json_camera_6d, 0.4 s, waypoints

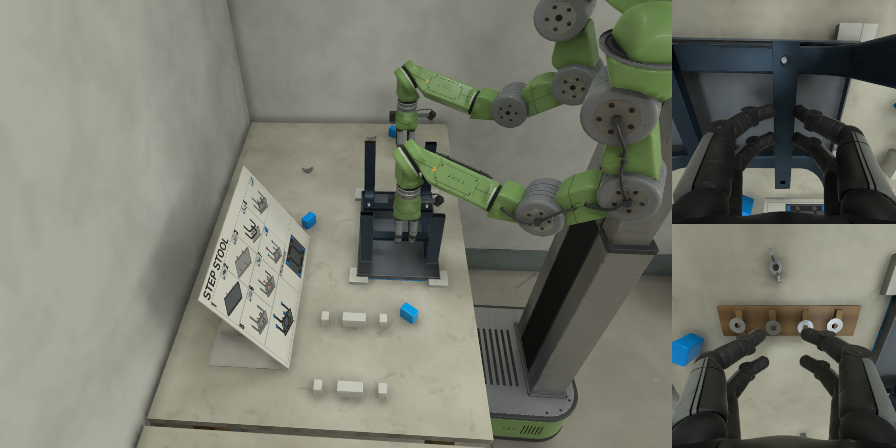R 225 -254 1584, 4 70 71, -5 71 -70, 38, tips 19 -27 147, 18 27 147, -18 27 147, -18 -27 146. L 185 27 1297, 4 71 70, -8 71 -70, 18, tips 18 17 146, 18 -17 145, -18 -17 145, -18 17 146. Base. Camera 1874, -4 -70 -71
{"right": {"position": [0.225, -0.254, 1.584], "rotation": [0.998, 0.010, -0.066, -0.053, 0.711, -0.701], "gripper": 0.038, "thumb": [0.019, -0.027, 0.147], "index": [0.018, 0.027, 0.147], "middle": [-0.018, 0.027, 0.147], "ring": [-0.018, -0.027, 0.146]}, "left": {"position": [0.185, 0.027, 1.297], "rotation": [0.996, 0.031, -0.088, -0.084, 0.705, -0.704], "gripper": 0.018, "thumb": [0.018, 0.017, 0.146], "index": [0.018, -0.017, 0.145], "middle": [-0.018, -0.017, 0.145], "ring": [-0.018, 0.017, 0.146]}, "base": [0.000, 0.000, 0.000]}

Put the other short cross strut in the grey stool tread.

{"right": {"position": [0.225, -0.255, 1.584], "rotation": [0.998, 0.010, -0.066, -0.053, 0.711, -0.701], "gripper": 0.038, "thumb": [0.019, -0.028, 0.147], "index": [0.018, 0.027, 0.147], "middle": [-0.018, 0.027, 0.147], "ring": [-0.018, -0.027, 0.146]}, "left": {"position": [0.185, 0.030, 1.302], "rotation": [0.996, 0.028, -0.087, -0.081, 0.705, -0.704], "gripper": 0.003, "thumb": [0.018, -0.004, 0.136], "index": [0.018, 0.012, 0.131], "middle": [-0.018, 0.012, 0.131], "ring": [-0.018, -0.012, 0.131]}, "base": [0.000, 0.000, 0.000]}
